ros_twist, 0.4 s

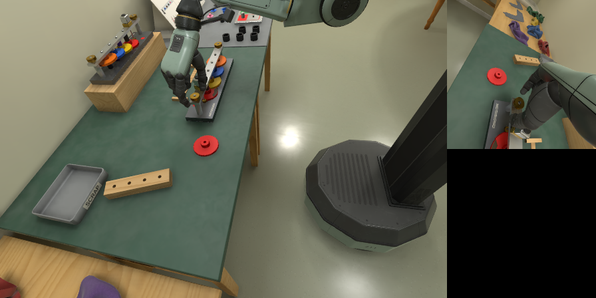R 695 186 916, -1 -4 -100, 39 92 -4, 35, tips 20 18 149, 19 91 150, 8 52 90, -13 48 79. Base. Camera 450 665 1310, 24 -58 -78, -97 -20 -15

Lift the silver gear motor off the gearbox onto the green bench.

twist: {linear: {x: 0.000, y: 0.000, z: 0.000}, angular: {x: 0.00, y: 0.00, z: 0.00}}
gripper: {position: 0.025}
thumb: {thumb_x: -0.001, thumb_y: 0.014, thumb_z: 0.000}
index: {index_x: 0.001, index_y: -0.017, index_z: 0.000}
middle: {middle_x: 0.000, middle_y: 0.000, middle_z: 0.000}
ring: {ring_x: 0.000, ring_y: 0.000, ring_z: 0.000}
cmd_vel: {linear: {x: 0.000, y: 0.000}, angular: {z: 0.000}}
